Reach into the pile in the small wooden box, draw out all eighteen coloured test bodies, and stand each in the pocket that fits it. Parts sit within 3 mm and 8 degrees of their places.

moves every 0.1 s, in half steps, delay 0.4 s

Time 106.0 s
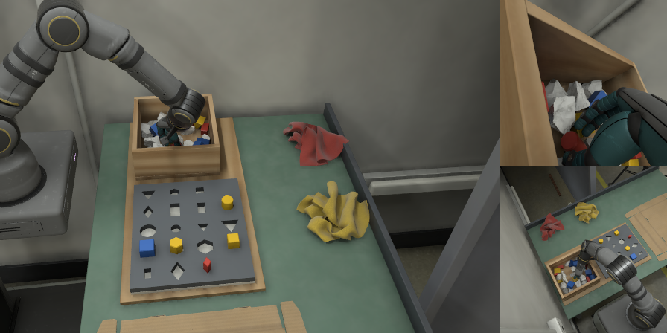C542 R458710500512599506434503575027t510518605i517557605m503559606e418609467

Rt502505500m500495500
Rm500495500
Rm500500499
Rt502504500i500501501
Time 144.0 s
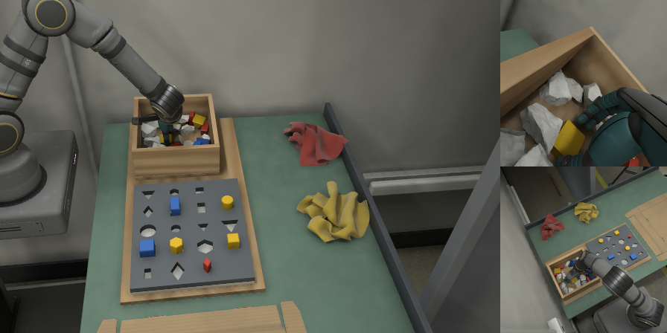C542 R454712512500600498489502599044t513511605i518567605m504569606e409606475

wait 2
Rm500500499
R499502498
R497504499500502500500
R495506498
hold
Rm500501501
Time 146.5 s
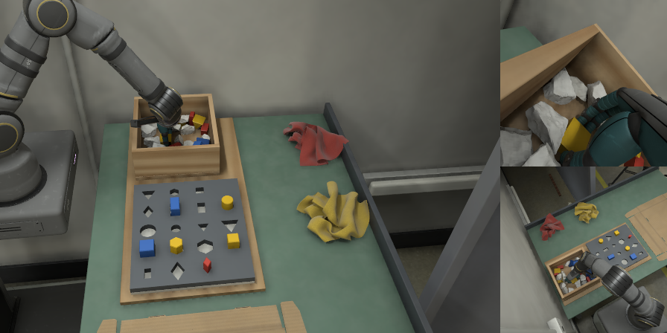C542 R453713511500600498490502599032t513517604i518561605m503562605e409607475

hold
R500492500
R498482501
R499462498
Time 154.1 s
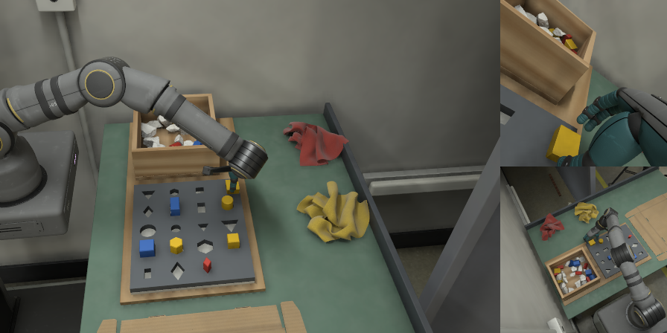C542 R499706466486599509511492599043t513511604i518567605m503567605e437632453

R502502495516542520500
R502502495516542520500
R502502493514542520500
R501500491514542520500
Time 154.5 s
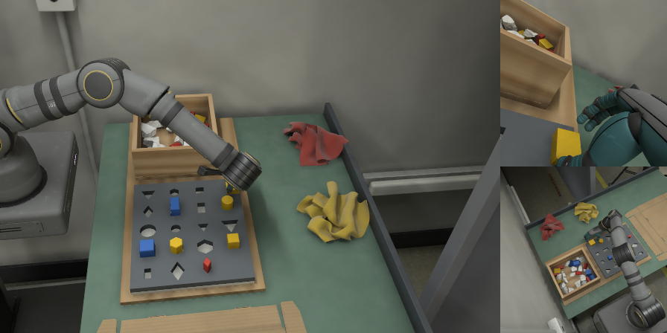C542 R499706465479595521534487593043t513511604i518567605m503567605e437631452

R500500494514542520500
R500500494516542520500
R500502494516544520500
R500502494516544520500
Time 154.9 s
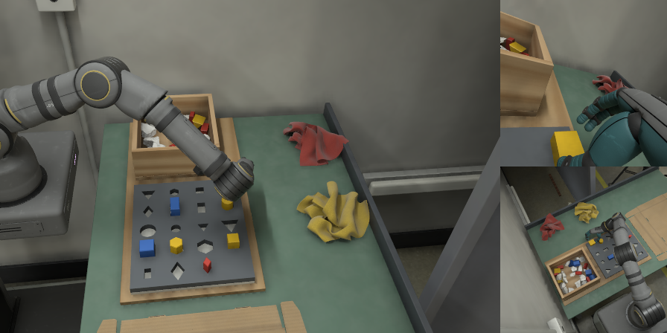C542 R499706465475591534555485582043t513511604i518567605m503567605e436630450

R500502494514542520500
R498502494514542520500e491484505
R498500494514540520500
R498502494514542520500
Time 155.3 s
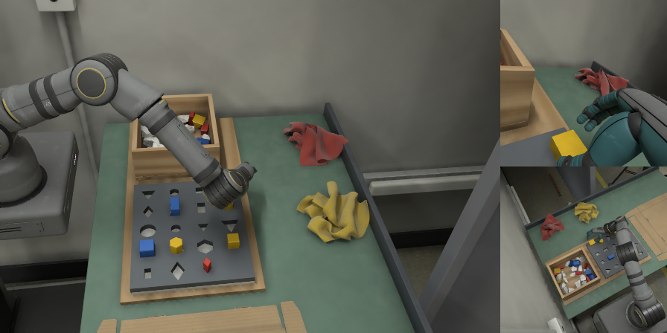C542 R500706464474585547574486566043t513511604i518567605m503567605e435627449

R498502494514542520500
R498502494514542520500
R496504495513540518500
R499510496512532515500
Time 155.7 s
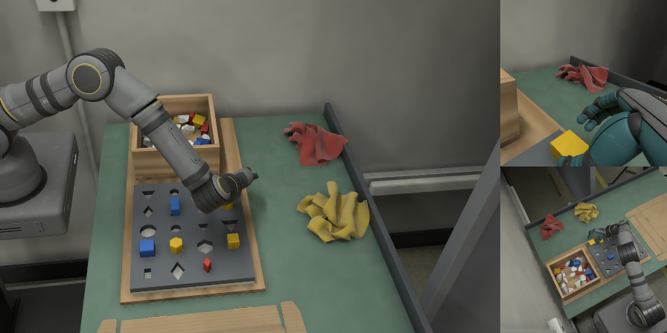C542 R499706464477578558588490547043t513511604i518567605m503567605e434625449

R499518496508524510500
R499526496
R500528496
hold
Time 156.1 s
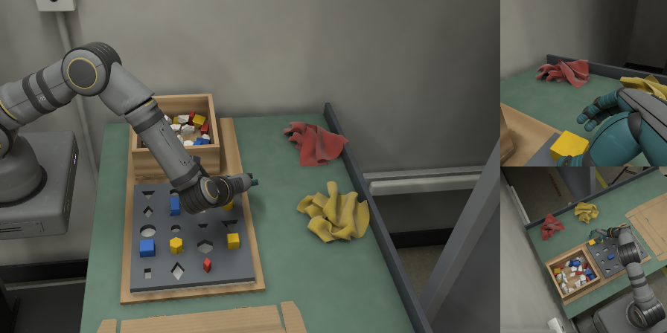C542 R499707464484571568597498526043t513511604i518567605m503567605e432622450

R501512497
hold
hold
R500500500
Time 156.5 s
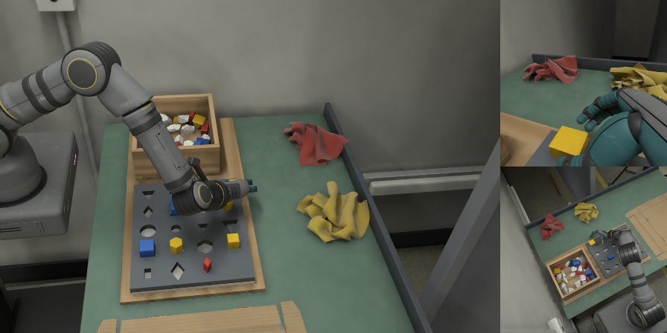C542 R499710463488568572599501515043t513511604i518567605m503567605e433622449

hold
hold
R500498504
R498496507
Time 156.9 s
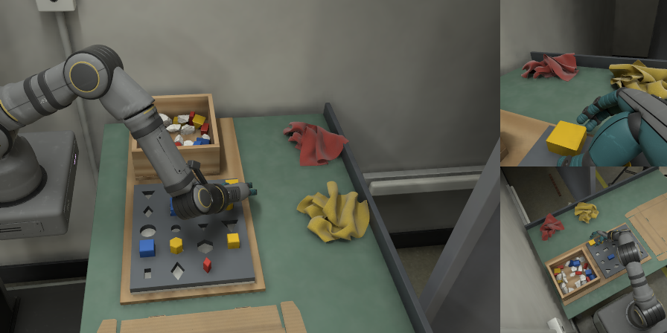C542 R499711463488568572599501515043t513511604i518567605m503567605e433624449

hold
hold
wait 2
Rt500505500i500495500m500495500
hold
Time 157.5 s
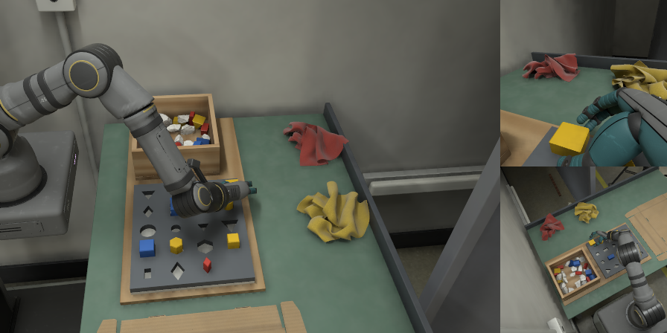C542 R499711464488568572599501515043t513511604i518567605m503567605e433623450

Rt500505500i500495500
Rt500504500i500495500m500496500
Rt500504500i500495500m500496500
Rt500504500i500495500m500496500
Rt500504500i500494500m500496500
Rt499500500i500499500m500501500
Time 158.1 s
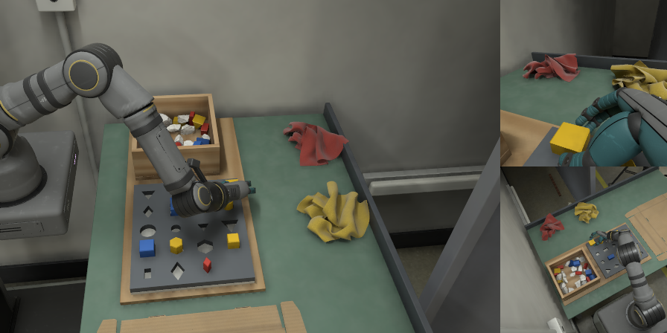C542 R499711464488568572599501515035t513515604i518562605m503563605e433623450

Rt500504499i500497499m500499500
R500500500501498502500t501509498i500495498m500498499
Rt501512498i499492498m500497499
hold
Rm500496499
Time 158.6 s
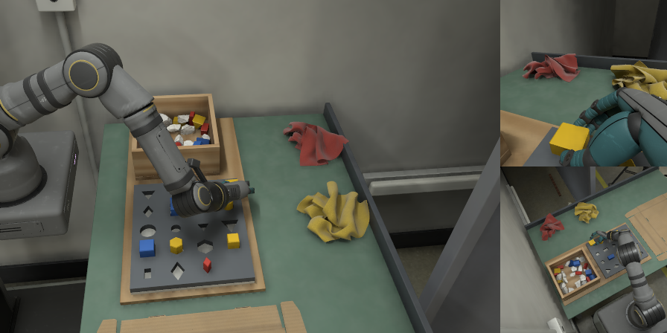C542 R499711464488568572599501515028t513518605i518558606m503559605e433623450

Ri500491498
hold
hold
R500488500
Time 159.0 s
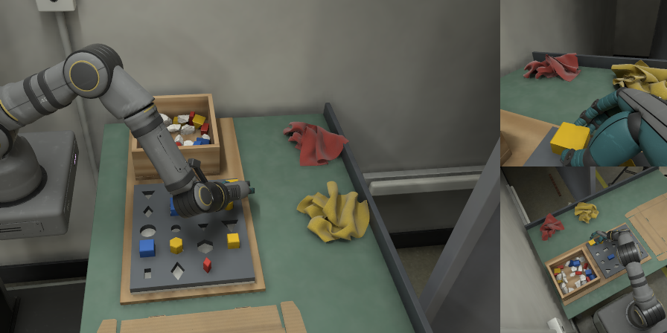C542 R499711464487568572599502516027t513519604i517558605m503559605e433623450

R498476501
R498460505503498501500
R498446511504494505500
R494432528506488515500
R489422545507480525500
R483418556508476531500
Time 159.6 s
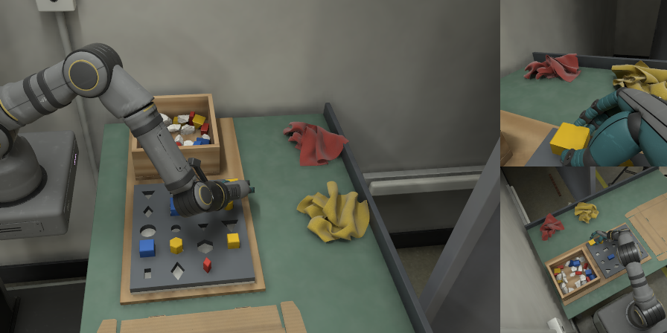C542 R499710464487568572599502516027t513519605i518557605m503558605e433623450

R478420560505476537500e481478529
R473426553500478540500
R470434545493480543500
R470444533487484544500
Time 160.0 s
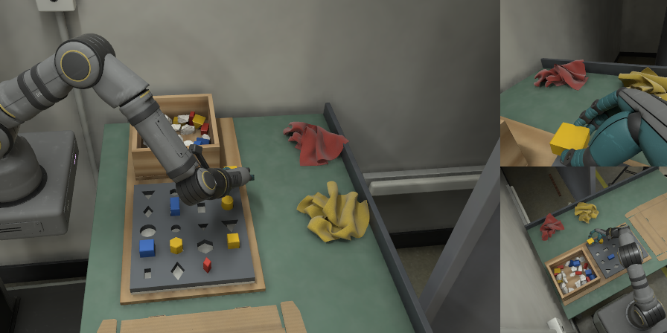C542 R498700468480565573598507521026t513519605i518557605m503558605e430618451

R469454525482488543500
R470464518478492543500
R474470510475494541500
R476476505472498538500
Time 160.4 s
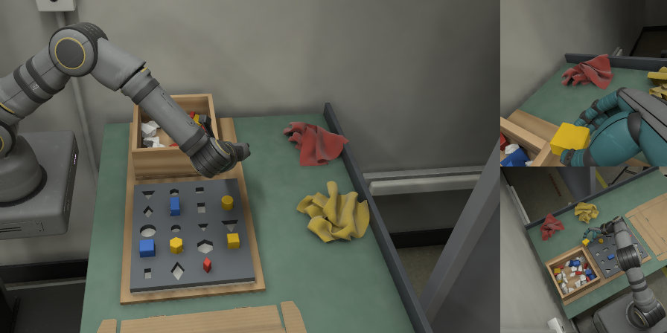C542 R494689476458558570591526533026t513519605i518557605m503558605e427615455

R477482500469500537500
R480488497467504536500
R480494493464506535500
R484500491465508532500
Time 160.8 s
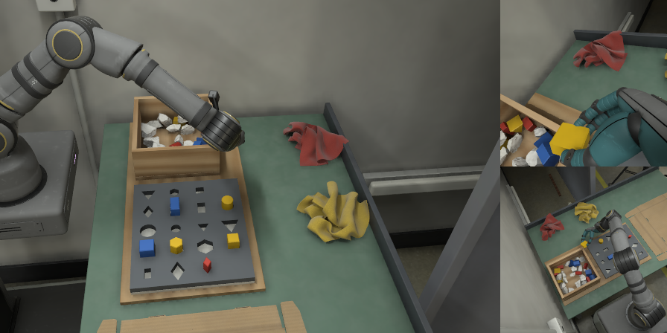C542 R488682479442553562580549534026t513519605i518557605m503558605e425613458

R485504489464508529500
R486508486463510527500
R489510483460512526500
R490514480460512526500
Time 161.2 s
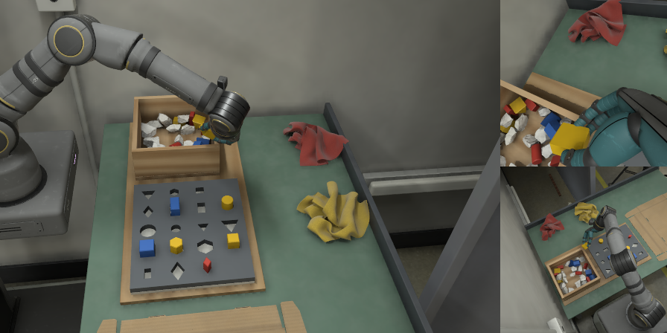C542 R485680479432551554569569523026t513519605i518557605m503558605e425614461

R490518478458514524500t501511497i499493498m500498500
R492518478459514522500
R493520477458514518500e509528529
R495518476457514516500
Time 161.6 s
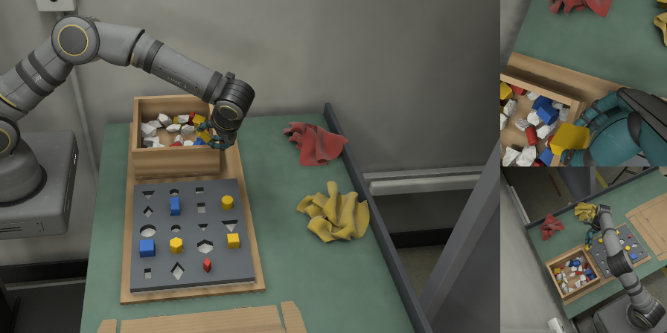C542 R482681477427550547558581504026t513519605i518557605m503558605e425616465

R497520475457516516500
R496520474456516514500
R498520471456516514500
R496522472455516511500
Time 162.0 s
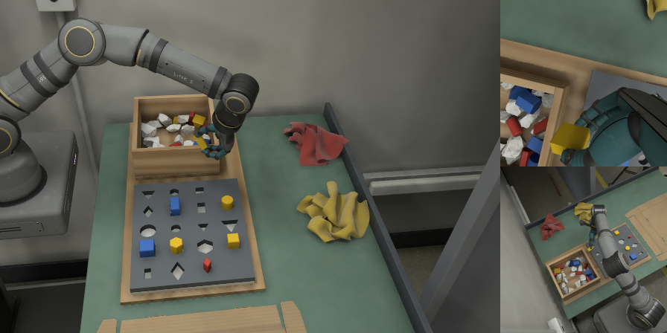C542 R481684473425551542548586482026t513519604i517558605m503559605e427619468

R496522472454516509500
R498524471453516507500
R499522470455516506500
R502522471455516504500
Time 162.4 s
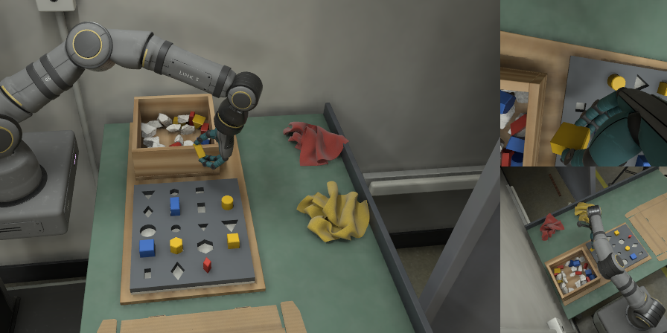C542 R480687469424554536538583458026t513519604i517558605m503559605e428624472

R502522471454516502500
R504522471453514501500
R503522469453514501500
R504522471452514499500
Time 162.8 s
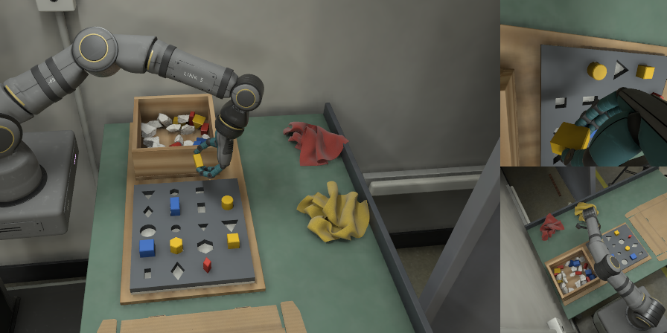C542 R480691465424558529530571436026t513519604i517558605m503559605e429629475

R505520473452514499500
R505518474453512494500
R506514476452512492500
R507512474453510490500
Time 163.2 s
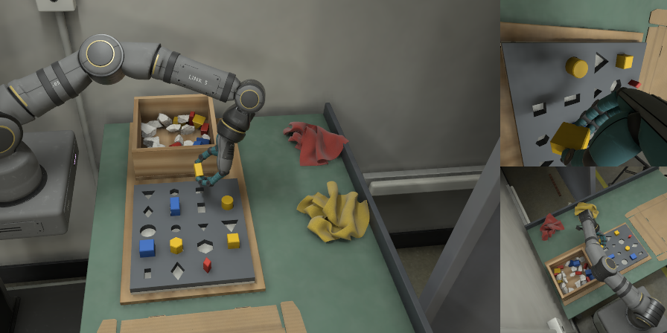C542 R481695460426564521523553419026t513519604i517558605m503559605e431635477

R507514474453510490500
R508516476458508490500
R506520481463506493500
R503524486474504495500
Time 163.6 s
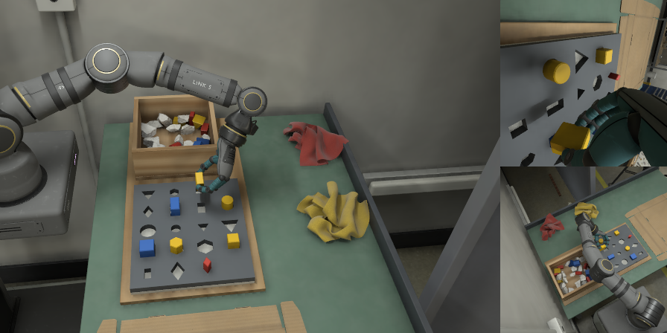C542 R481698456428569509518531406026t513519604i517558605m503559605e432641479

R503528490484502497500
R502522493
hold
Rt500510498i500492498m501496499
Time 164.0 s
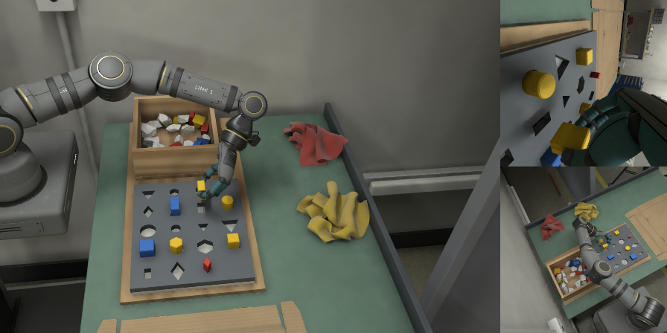C542 R483700452432573496514507401026t513519604i517558605m503559605e432647481

hold
hold
R500502500
R497506499
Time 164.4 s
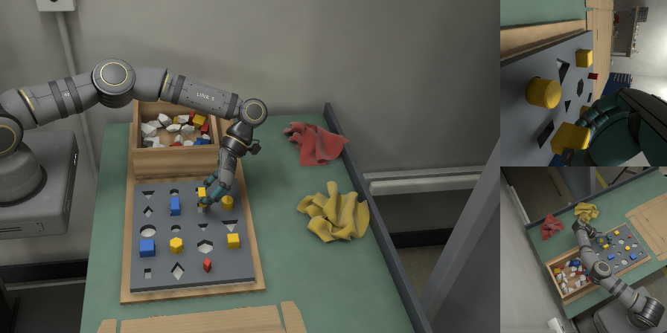C542 R483704450433573491513500401026t513519604i517558605m503559605e433651481

R497510499499502498500
R495514498e497510508
R497516497
R497514497
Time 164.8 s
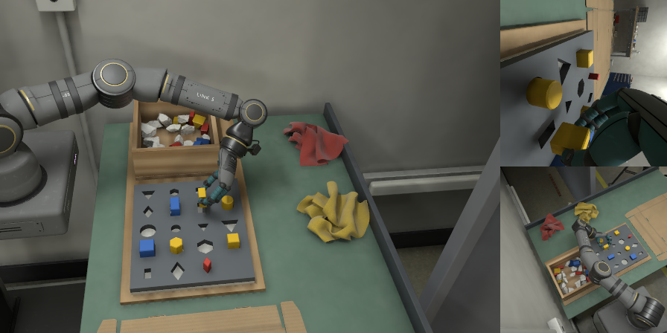C542 R483704450433573491513500401026t512519604i517558605m504558605e433651481

R499510498
hold
hold
hold
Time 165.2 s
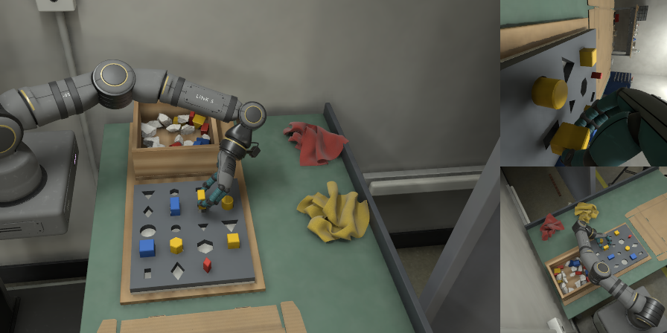C542 R483706450433574492512500401026t512519604i517558605m504558605e432652481

hold
hold
R501502497503498501500
R501506497
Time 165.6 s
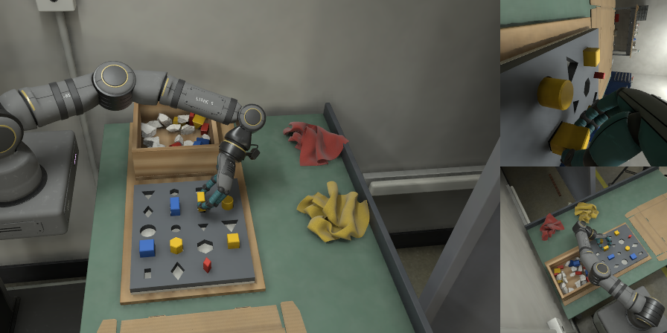C542 R483708450433574492512500401026t512519604i517558605m504558605e432653481

R501510497
R499512498500500500500t502510498
R499514498
R499514498
R499510498
R499506498
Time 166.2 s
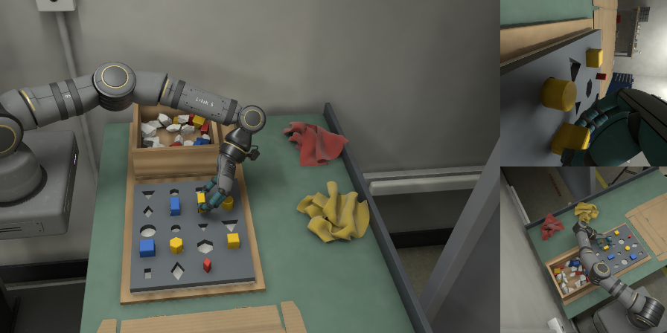C542 R483709450433574492513501401026t512519604i517558605m504558605e432653481

hold
hold
hold
Rt500508499i500494499m500498499
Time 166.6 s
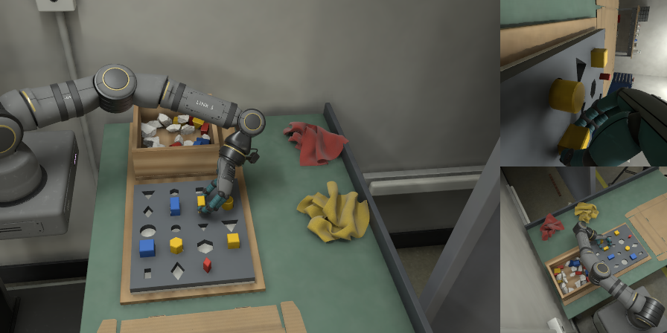C542 R483711450433574492513500401026t513519604i517558605m504558605e433654481

Rt500503500i500498500m500499500
Rt500499500i500501500m500501500
Rt500499500i500502500m500502500
Rt500498500i500502500m500502500
Rt500498500i500502500m500503500
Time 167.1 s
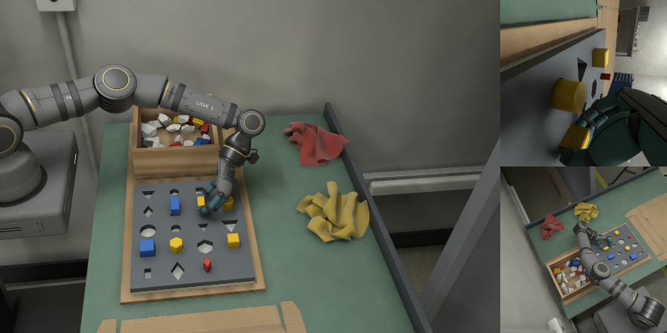C542 R482711450433574492513500401027t513519604i518558605m504558605e433654481

Rt500495500i500506500m500506500
Rt500496500
Rt500498500
hold
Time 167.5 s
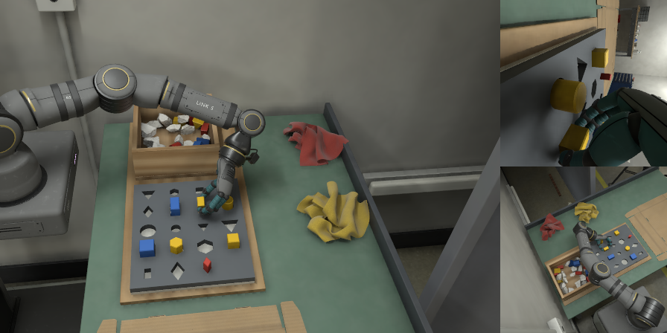C542 R482711450433574492513500401031t513517605i518560606m504560605e433654481

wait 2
R507468502503498501500
R513440506508494503500
R517428511517490506500
R514438514524486506500
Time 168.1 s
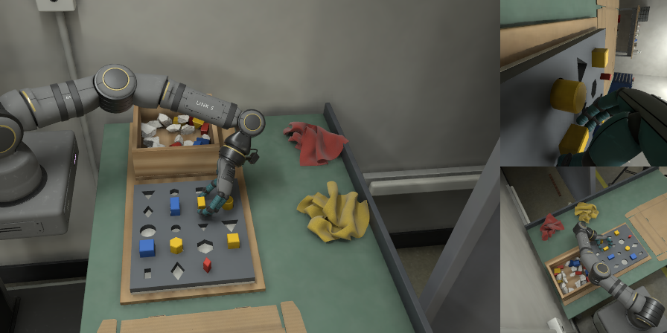C542 R482711450433574492513500401040t513513605i518566606m504566605e433654481

R509460512521488505500
hold
R501492502505496502500
hold
